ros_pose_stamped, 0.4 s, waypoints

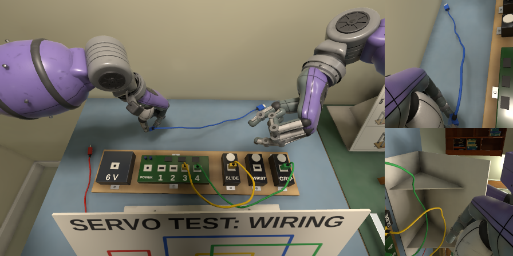R 315 -133 1033, -7 82 -57, -100 -9 0, 14, tips 15 27 124, 15 67 125, 6 43 74, -10 40 66. L 395 117 919, -23 29 -93, -63 68 36, 4, tips 15 -34 124, 15 -61 126, 7 -45 63, -10 -44 56. Base. Head 0 59. Camera 137 0 1339, 52 0 -86, 0 -100 0
right_pose: {position: {x: 0.3154, y: -0.1332, z: 1.0332}, orientation: {x: -0.654, y: 0.599, z: 0.340, w: 0.313}}
right_gripper: {position: 0.0136}
right_thumb: {thumb_x: 0.0152, thumb_y: 0.0267, thumb_z: 0.1243}
right_index: {index_x: 0.0150, index_y: 0.0673, index_z: 0.1252}
right_middle: {middle_x: 0.0063, middle_y: 0.0433, middle_z: 0.0739}
right_ring: {ring_x: -0.0097, ring_y: 0.0399, ring_z: 0.0662}
left_pose: {position: {x: 0.3955, y: 0.1171, z: 0.9195}, orientation: {x: 0.357, y: -0.916, z: -0.177, w: 0.054}}
left_gripper: {position: 0.0044}
left_thumb: {thumb_x: 0.0149, thumb_y: -0.0336, thumb_z: 0.1241}
left_index: {index_x: 0.0154, index_y: -0.0610, index_z: 0.1258}
left_middle: {middle_x: 0.0066, middle_y: -0.0450, middle_z: 0.0628}
left_ring: {ring_x: -0.0102, ring_y: -0.0436, ring_z: 0.0559}
base: {forward: 0.0000, left: 0.0000, turn_left: 0.000}
head: {pan: 0.001, tilt: 1.028}

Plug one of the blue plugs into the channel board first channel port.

right_pose: {position: {x: 0.3155, y: -0.1332, z: 1.0331}, orientation: {x: -0.654, y: 0.599, z: 0.340, w: 0.313}}
right_gripper: {position: 0.0140}
right_thumb: {thumb_x: 0.0150, thumb_y: 0.0260, thumb_z: 0.1241}
right_index: {index_x: 0.0148, index_y: 0.0671, index_z: 0.1251}
right_middle: {middle_x: 0.0062, middle_y: 0.0432, middle_z: 0.0740}
right_ring: {ring_x: -0.0097, ring_y: 0.0399, ring_z: 0.0665}
left_pose: {position: {x: 0.3603, y: 0.1062, z: 0.9230}, orientation: {x: 0.254, y: -0.948, z: -0.129, w: 0.146}}
left_gripper: {position: 0.0000}
left_thumb: {thumb_x: 0.0170, thumb_y: -0.0484, thumb_z: 0.1192}
left_index: {index_x: 0.0177, index_y: -0.0453, index_z: 0.1202}
left_middle: {middle_x: 0.0065, middle_y: -0.0445, middle_z: 0.0628}
left_ring: {ring_x: -0.0102, ring_y: -0.0437, ring_z: 0.0558}
base: {forward: -0.0001, left: 0.0000, turn_left: 0.000}
